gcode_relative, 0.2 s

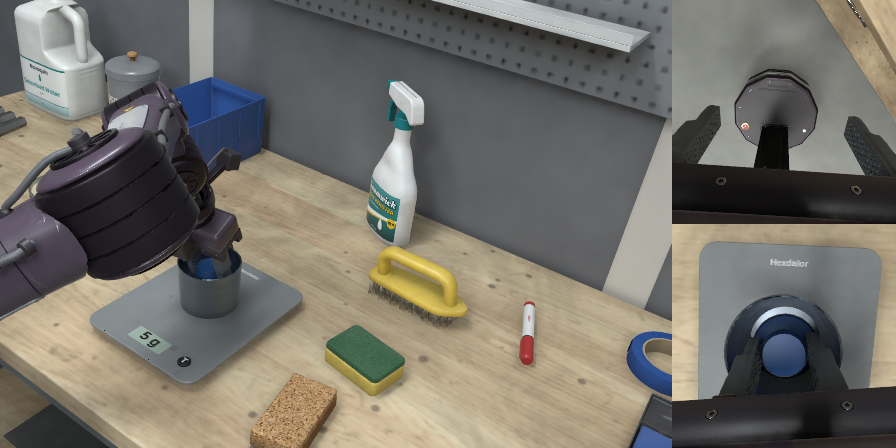R 465 -564 974, 27 -21 -94, -60 -80 0, 38. L 444 -14 1135, 0 0 -100, 0 -100 0, 110. Camera -356 -544 1573, 83 -20 -53, -17 -98 10

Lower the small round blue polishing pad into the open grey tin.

T1 G91 G1 X0.0 Y0.0 Z0.0 A0.0 B0.0 C0.0 S53.5
